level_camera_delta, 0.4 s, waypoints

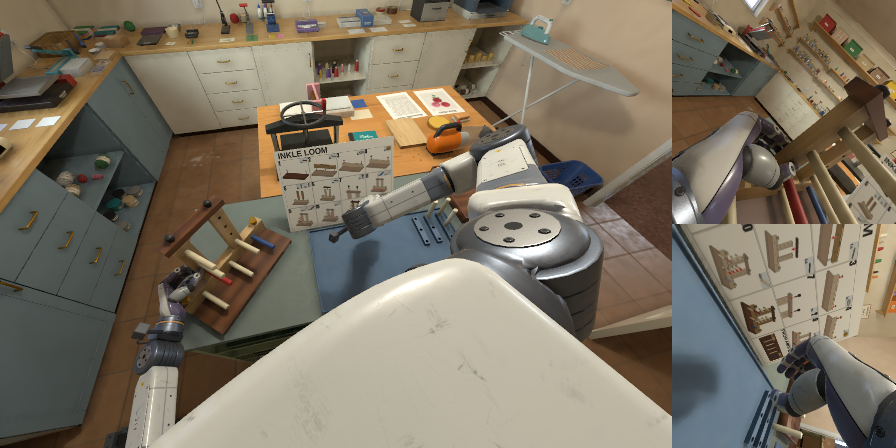R 143 624 452, 62 77 14, -22 0 98, 25, tips 15 27 124, 21 66 125, 4 67 125, -13 67 121, -28 69 109. L -403 615 264, 49 11 87, 87 2 -49, 16, tips 18 -32 124, 21 -63 127, 4 -63 126, -13 -62 122, -27 -59 108. Base. Camera 1611, 0 82 57, 100 0 0

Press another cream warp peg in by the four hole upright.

R611498543521465463499t500500500i501500500m500500500r500500500l500500500 L501509499501499496485t500471488i499521492m501509496r500505498l500500500 B500500500
